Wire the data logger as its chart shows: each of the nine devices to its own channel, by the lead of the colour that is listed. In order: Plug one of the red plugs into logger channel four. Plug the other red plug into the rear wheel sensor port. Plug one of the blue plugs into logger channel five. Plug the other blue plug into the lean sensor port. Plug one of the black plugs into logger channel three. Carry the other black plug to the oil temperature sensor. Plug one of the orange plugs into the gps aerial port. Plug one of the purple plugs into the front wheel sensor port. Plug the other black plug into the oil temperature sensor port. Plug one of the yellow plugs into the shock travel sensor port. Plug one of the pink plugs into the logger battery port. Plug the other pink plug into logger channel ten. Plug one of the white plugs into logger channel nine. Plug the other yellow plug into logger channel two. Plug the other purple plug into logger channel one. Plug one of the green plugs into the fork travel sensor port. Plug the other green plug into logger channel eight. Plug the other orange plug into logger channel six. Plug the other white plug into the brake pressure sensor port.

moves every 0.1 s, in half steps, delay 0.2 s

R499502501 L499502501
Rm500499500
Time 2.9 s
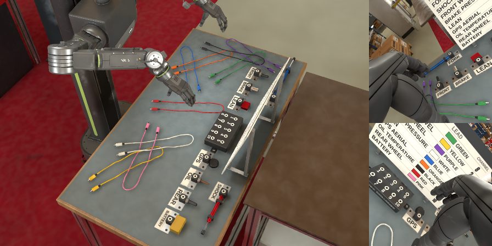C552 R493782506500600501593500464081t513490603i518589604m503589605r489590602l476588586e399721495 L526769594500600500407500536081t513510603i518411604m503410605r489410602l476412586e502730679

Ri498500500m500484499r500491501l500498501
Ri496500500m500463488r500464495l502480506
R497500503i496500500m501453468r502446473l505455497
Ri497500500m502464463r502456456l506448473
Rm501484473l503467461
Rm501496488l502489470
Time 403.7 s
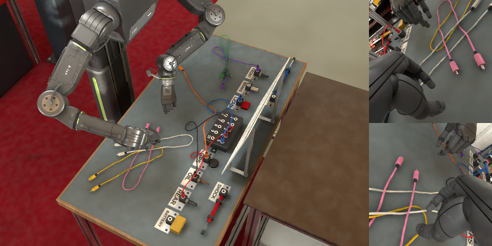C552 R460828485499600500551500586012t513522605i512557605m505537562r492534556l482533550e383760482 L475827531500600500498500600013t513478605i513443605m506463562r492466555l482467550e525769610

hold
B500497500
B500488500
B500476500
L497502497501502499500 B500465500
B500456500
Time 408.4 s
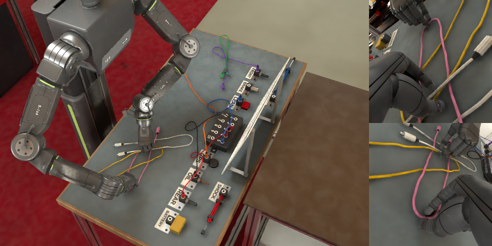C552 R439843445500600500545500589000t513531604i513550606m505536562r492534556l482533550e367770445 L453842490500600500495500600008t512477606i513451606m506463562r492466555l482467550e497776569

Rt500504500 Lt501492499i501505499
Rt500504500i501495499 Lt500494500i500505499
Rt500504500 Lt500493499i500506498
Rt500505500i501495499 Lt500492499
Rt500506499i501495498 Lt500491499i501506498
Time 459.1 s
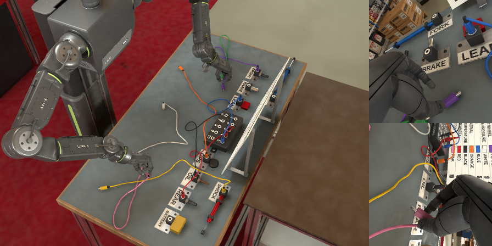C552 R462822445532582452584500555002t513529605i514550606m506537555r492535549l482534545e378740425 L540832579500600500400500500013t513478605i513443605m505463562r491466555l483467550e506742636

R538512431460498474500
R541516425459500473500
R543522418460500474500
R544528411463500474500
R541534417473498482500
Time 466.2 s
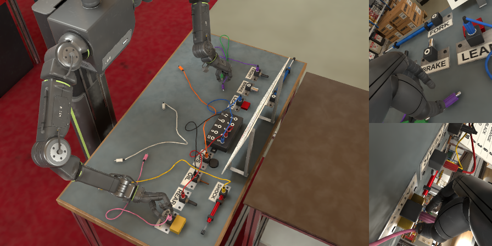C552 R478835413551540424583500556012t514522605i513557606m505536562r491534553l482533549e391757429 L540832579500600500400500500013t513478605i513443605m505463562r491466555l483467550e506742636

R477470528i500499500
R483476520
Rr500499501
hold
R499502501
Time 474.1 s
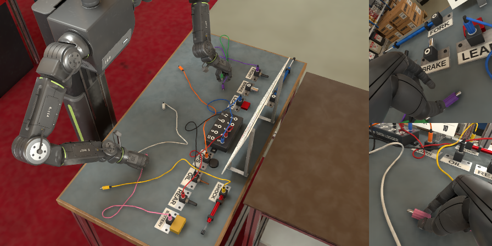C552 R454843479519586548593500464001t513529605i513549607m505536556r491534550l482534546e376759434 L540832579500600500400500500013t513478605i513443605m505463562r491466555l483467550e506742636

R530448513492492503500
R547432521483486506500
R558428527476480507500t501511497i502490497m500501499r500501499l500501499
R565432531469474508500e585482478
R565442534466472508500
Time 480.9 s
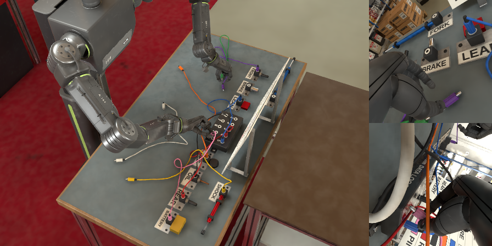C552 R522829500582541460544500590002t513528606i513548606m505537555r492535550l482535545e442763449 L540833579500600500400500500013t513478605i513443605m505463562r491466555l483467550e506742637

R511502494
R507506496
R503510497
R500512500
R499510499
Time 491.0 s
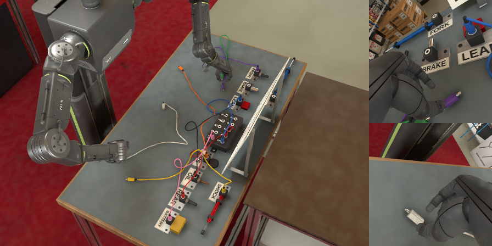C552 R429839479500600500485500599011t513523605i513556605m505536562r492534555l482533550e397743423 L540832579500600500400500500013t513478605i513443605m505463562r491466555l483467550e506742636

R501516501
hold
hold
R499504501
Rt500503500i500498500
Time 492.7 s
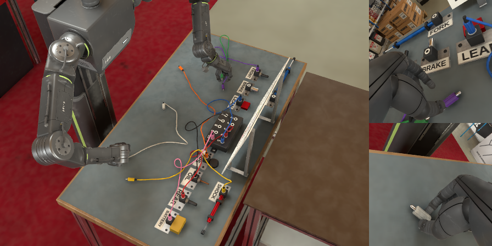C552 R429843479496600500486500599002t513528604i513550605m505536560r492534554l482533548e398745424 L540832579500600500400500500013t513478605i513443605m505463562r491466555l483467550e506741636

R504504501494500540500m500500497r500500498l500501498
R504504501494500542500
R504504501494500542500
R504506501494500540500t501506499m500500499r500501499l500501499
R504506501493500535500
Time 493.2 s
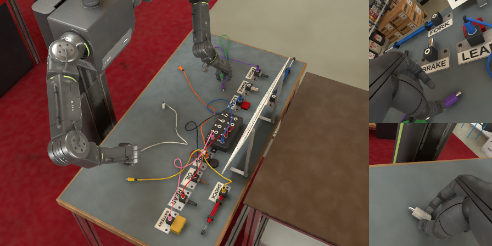C552 R430843479466594496486500599002t512528604i513550605m505537557r492534551l482534546e412749426 L540833579500600500400500500013t513478605i513443605m505463562r491466555l483467550e506741636

R504506501496500530500
R501506501497500520500
hold
R497504500
hold
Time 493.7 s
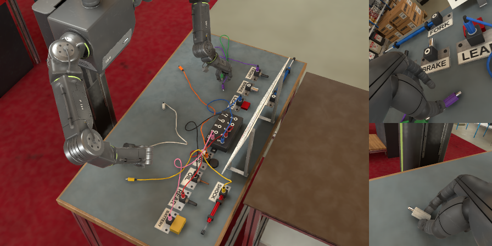C552 R430843479449586493486500599002t513528604i513550605m505537556r492535550l482534545e419752430 L540833579500600500400500500013t513478605i513443605m505463562r491466555l483467550e506741636

hold
R501494501
R507482501
R518464504500502494500
R530450507501504490500
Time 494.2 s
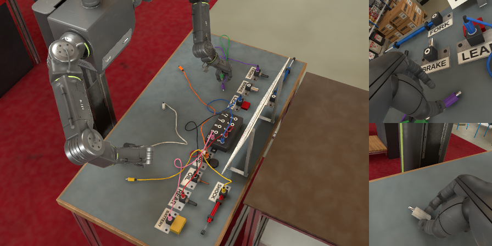C552 R430842479448585493486500599002t513528604i513550605m505537556r492535550l482534545e420752430 L540833579500600500400500500013t513478605i513443605m505463562r491466555l483467550e506741636

R548440514501508482500
R562436520503512475500e493456482
R575434524504514467500
R578438524503516463500
R582444526503518460500
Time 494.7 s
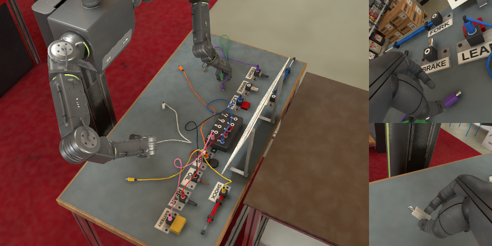C552 R440830482459591496491500600002t513528604i513550605m505537556r492535550l482534545e418745427 L540833579500600501400500500013t513478605i513443605m505463562r491466555l483467550e506742636

R582450526501518459500
R581458527501518459500
R576466528500518458500
R573472528497518458500e510482499
R571474528497518458500
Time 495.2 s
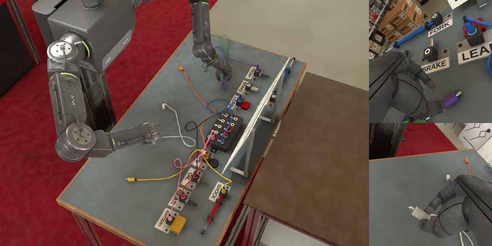C552 R462818488490600500506500600002t513529604i513550605m505537556r492535550l482534545e416739424 L540832579500600500400500500013t513478605i513443605m505463562r491466555l483467550e506742637

R569478527496518459500
R566480527494518458500
R564484527493518459500
R564488530492518458500
R564492530492518458500
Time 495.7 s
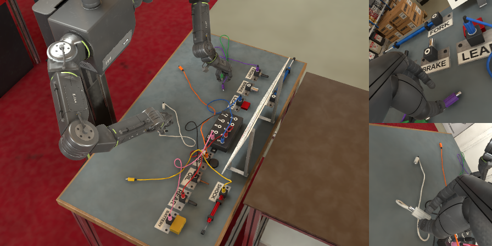C552 R478813494521598495519501598002t513529604i513550605m505537556r492535550l482534545e420737425 L540832579500600500400500500013t513478605i513443605m505463562r491466555l483467550e506742637

R564496527492520458500
R564496524489520458500
R564498521487520459500
R564500521486520458500
R562502523485520459500
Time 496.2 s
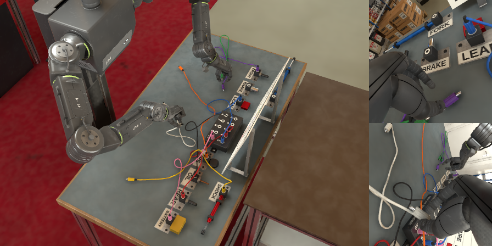C552 R493810499547587483533501595002t513529604i513550605m505537556r492535550l482534545e421750429 L540832579500600500400500500013t513478605i513443605m505463562r491466555l483467550e506742637

R559504523483520460500
R559506523483522460500
R559510523482522462500
R561516524480522460500
R562520520477522463500
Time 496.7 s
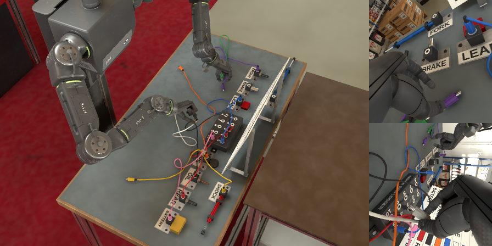C552 R507810503564570468545500589002t513529604i513550605m505537556r492535550l482534545e423764437 L540832579500600500400500500013t513478605i513443605m505463562r491466555l483467550e506742637

R564528516479522465500
R568542517480522472500
R569558516483520477500
R557568511489514486500
R538572504
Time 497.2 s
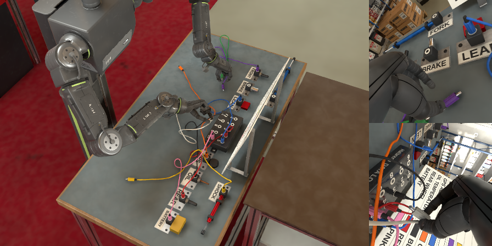C552 R523815506572545446560500580002t513529604i513550605m505537556r492535550l482534545e429781456 L540832579500600500400500500013t513478605i513443605m505463562r491466555l483467550e506742637

R517564497e506512537
R504550496
R499532496
hold
hold
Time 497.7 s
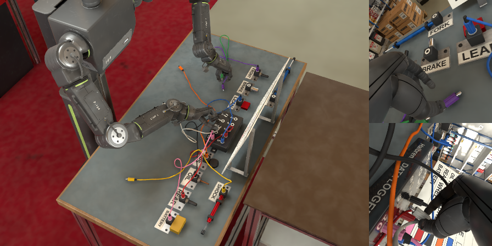C552 R529827506571541443562500578002t513529604i513550605m505537556r492535550l482534545e431785465 L540833579500600500400500500013t513478605i513443605m505463562r491466555l483467550e506742636

hold
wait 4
R497502497
hold
hold
hold
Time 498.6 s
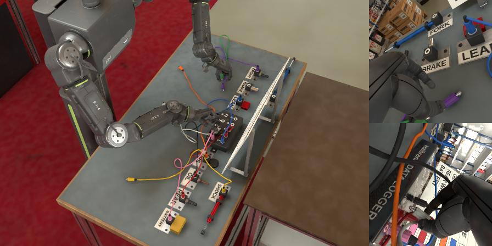C552 R529828506571541443562500578002t513529604i513550605m505537556r492535550l482534545e431785465 L540833579500600500400500500013t513478605i513443605m505463562r491466555l483467550e506742636

R496502501
R497506503
R497508503
R499508501
R499508499
R497506497
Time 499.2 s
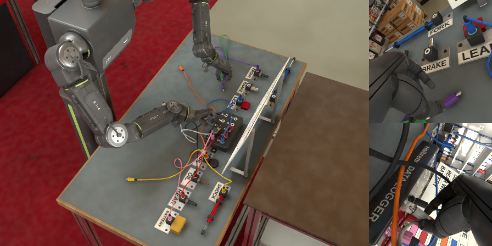C552 R529829507571541443562500578002t513529604i513550605m505537556r492535550l482534545e431785466 L540833579500600500400500500013t513478605i513443605m505463562r491466555l483467550e506742636

hold
R494502500
R493502501
R490500504
R490500504
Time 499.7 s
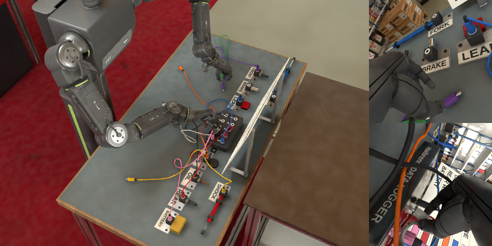C552 R528829507571541443562500578002t513529604i513550605m505537556r492535550l482534545e430785466 L540833579500600500400500500013t513478605i513443605m505463562r491466555l483467550e506742636

R490500504
R492502503
R492502503
hold
R496502501
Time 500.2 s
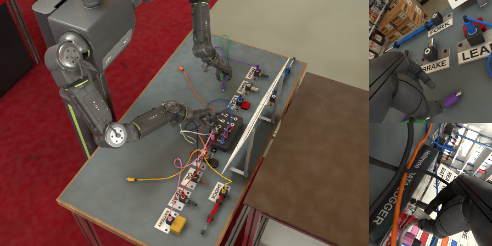C552 R527829507571541443562500578002t513529604i513550605m505537556r492535550l482534545e429786466 L540833579500600500400500500013t513478605i513443605m505463562r491466555l483467550e506742636

R496504501
R497504503
hold
hold
hold
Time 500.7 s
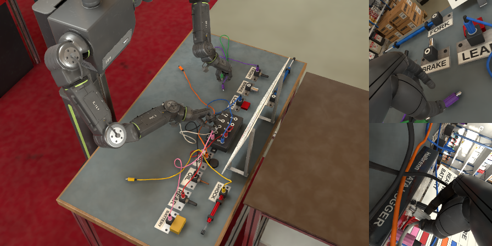C552 R526829508571541443562500578001t512529604i513550605m505537556r492535550l482534545e429786466 L540833579500600500400500500013t513478605i513443605m505463562r491466555l483467550e506742636

R500500497
R501498496
R507496493
R510498493
R508500492
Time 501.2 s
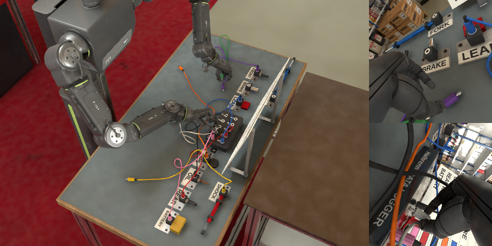C552 R527829508571541443562500578001t512529604i513550605m505537556r492535550l482534545e429786466 L540833579500600500400500500013t513478605i513443605m505463562r491466555l483467550e506742636

R504504493
R503508494
R500510497
hold
hold
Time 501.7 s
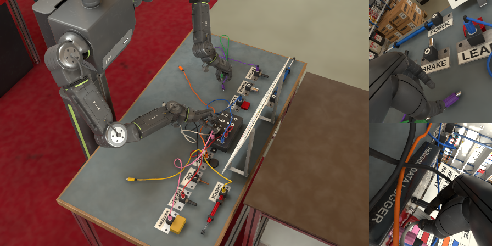C552 R529830506571541443562500578001t512529604i513549605m505537556r492535550l482534545e430786466 L540833579500600500400500500013t513478605i513443605m505463562r491466555l483467550e506742636

hold
R497504500
R496504501
R492504503
R490502504
R490500504
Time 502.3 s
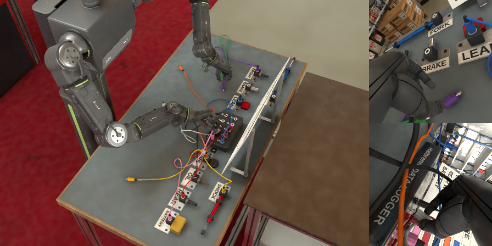C552 R529830507571541443562500578001t511529604i513549605m505537556r492535550l482534545e430786467 L540833579500600500400500500013t513478605i513443605m505463562r491466555l483467550e506742636

R490500504
R489502503
R489504503
hold
hold
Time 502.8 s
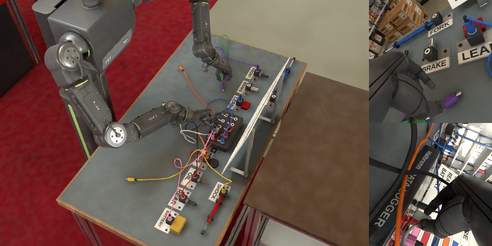C552 R527830508571541443562500578001t512530604i513549605m505537556r492535550l482534545e429786466 L540833579500600500400500500013t513478605i513443605m505463562r491466555l483467550e506742636

R497504500
Rt501503499i500496499
hold
Rm500500501l500499501
Ri500498500
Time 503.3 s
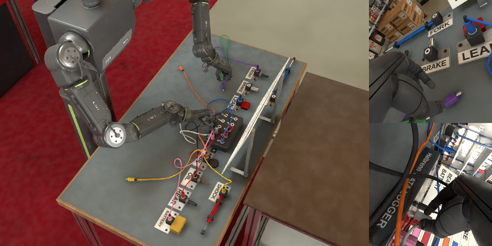C552 R526830508571541443562500578000t512530604i513549605m505537556r492535550l482534545e429787467 L540833579500600500400500500013t513478605i513443605m505463562r491466555l483467550e506742636

Rt501502500i500498500
Rt500501501i500499501m500500506r500499506l500499504
Ri500499501
Rt500502501i500498501
Rt500503501i500496500r500500501
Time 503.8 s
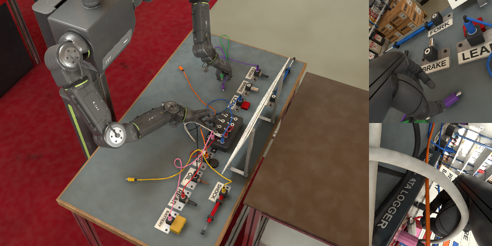C552 R526830508571541443562500578000t513533604i514545605m505536558r492534551l482533547e429787467 L540833579500600500400500500013t513478605i513443605m505463562r491466555l483467550e506742636

Rt500504500i501495499
Rt500506499i501494498
Ri501496499
Rt501509497i501492497m500500498r500500498l501501499
Rm500500497l501500498
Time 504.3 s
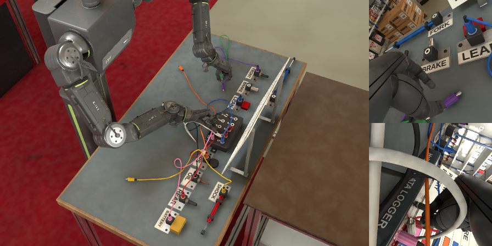C552 R526830508571541443562500578000t512535605i514544606m505537563r492534555l482533550e429787467 L540833579500600500400500500013t513478605i513443605m505463562r491466555l483467550e506742636

Rr500500497l501500498
Rm500500497l500500498
Rm500500497r500500498l500500498
Rr500500498
Rm500500498l500501499
Rr500501498l500501499
Rm500500499
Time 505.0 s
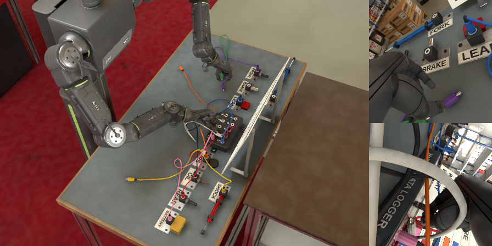C552 R526830508571541443562500578000t512535605i514543606m505537556r492534550l482534546e429787467 L540833579500600500400500500013t513478605i513443605m505463562r491466555l483467550e506742636

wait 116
R497494500501500501500
R496486501504500504500
R496480501508502508500e511484480
R496480499511502514500
R499480496517502520500
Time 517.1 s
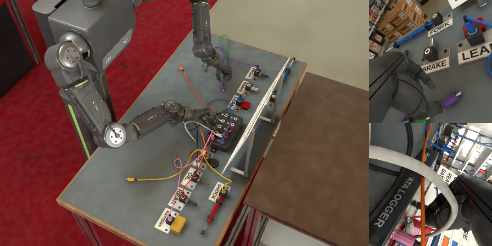C552 R526828508570544444563500578000t512535605i514543606m506537556r492535550l482534545e429786465 L540833579500600500400500500013t513478605i513443605m505463562r491466555l483467550e506742636

R499482496521500527500
R500482494525502531500
R500484494527502533500t501507498i501493498
R501486493528502534500
R503490492528500534500
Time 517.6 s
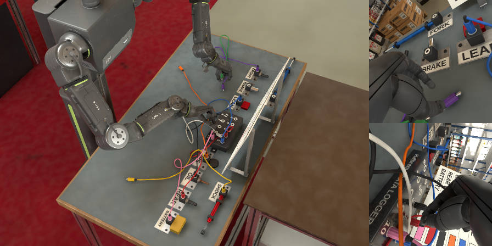C552 R526825508559565452564500577000t512536605i514544606m506537556r492535550l482534545e434780459 L540833579500600500400500500013t513478605i513443605m505463562r491466555l483467550e506742636

R504490493528500534500t501505498i501495498m500500502r500500501l500500501
R504492493528502534500r500500502l500499502
R504494490528502534500m500500503r500500503
R504494490528502534500t501508497i501492497m500500501r500500501l500500501
R506496489530502533500m500500499r499500499l500501499e534450483
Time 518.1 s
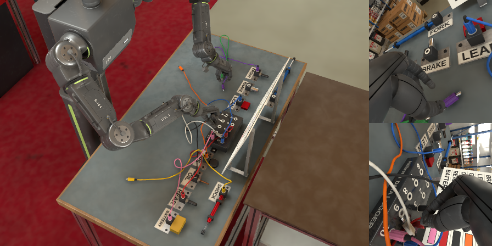C552 R526824506539586467564500577000t512535605i514544605m505537558r492534552l482533547e440771454 L540833579500600500400500500013t513478605i513443605m505463562r491466555l483467550e506742636

R506496489530502533500t501508498
R506498486528502534500t501503499i501497499m500500499r499500500l501500500
R504498487528502534500t501493500i499506500m500500503r500500502l500500501
R507500487530502533500t501487500i499512500m500500505r500501503
R509502489530502533500i499512500l500500501
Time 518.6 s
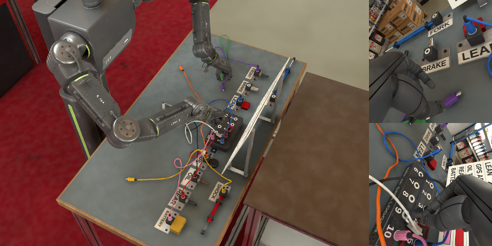C552 R527824504515598486565501576000t512534605i514545605m506537558r491534552l482534547e446762452 L540833579500600500400500500013t513478605i513443605m505463562r491466555l483467550e506742636

R510502487530502533500r500500502l500500501
R510504487528502531500l500500501
R510506487524502527500l500500501
R509510489520500520500r500499501
R509512489514500514500
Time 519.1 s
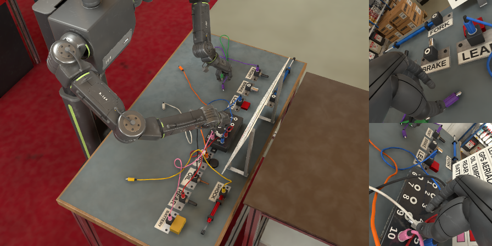C552 R529825502491599507566501575011t513523605i513556605m506537562r491535555l481534548e451762457 L540833579500600500400500500013t513478605i513443605m505463562r491466555l483467550e506742636

R507514490510500510500l501500501
R504512493
hold
Rl500499501
hold
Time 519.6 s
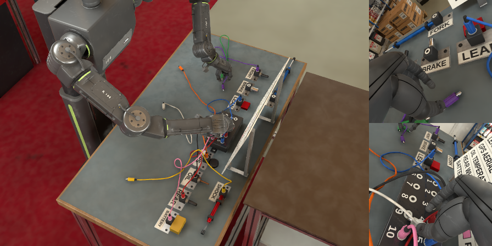C552 R531827501484598514566500575012t513522605i513556605m506537562r491534556l482534549e454763462 L540833579500600500400500500013t513478605i513443605m505463562r491466555l483467550e506742636

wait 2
R497506497500502500500r501500500
R497514497500504500500
R499522496500508500500
R501528496500510500500
R501528496
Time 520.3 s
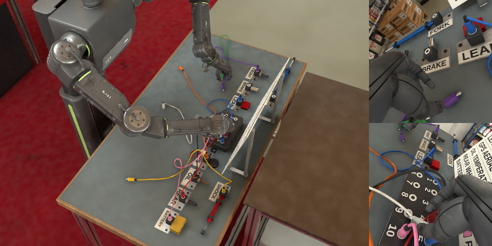C552 R531828501484598514567500574012t513522605i513556605m506537562r492534556l482533550e454764463 L540833579500600500400500500013t513478605i513443605m505463562r491466555l483467550e506742636

R501528499
R500522500r499500500
R497518500
R497514500
hold
